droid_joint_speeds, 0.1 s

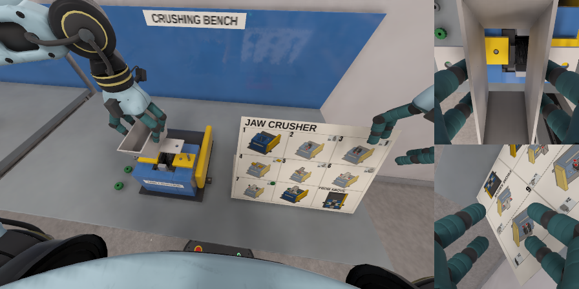R joints 144 80 -108 121 116 -115 15, 331 -332 314, 0 -1 -100, 87 49 0, 36, tips 19 -26 131, 19 26 131, -19 26 131, -19 -26 131. L joints -29 124 51 123 -57 88 -38, 367 217 263, 0 1 -100, -4 -100 -1, 52, tips 19 34 130, 19 -34 131, -19 -34 131, -19 34 131. Torso joints 633. Camera 127 6 545, 60 5 -80, 9 -100 0

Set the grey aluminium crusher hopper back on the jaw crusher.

[0.00, 0.00, 0.00, 0.00, 0.00, 0.00, 0.00, 0.67, 0.000, 0.000, 0.000, 0.000, 0.000, 0.000, 0.000, 0.000, 0.000, 0.000, 0.000, 0.000, -0.05, 0.11, 0.00, 0.08, 0.00, -0.16, 0.13, 0.67, 0.000, 0.000, 0.000, 0.000, 0.000, 0.000, 0.000, 0.000, 0.000, 0.000, 0.000, 0.000, 0.000]
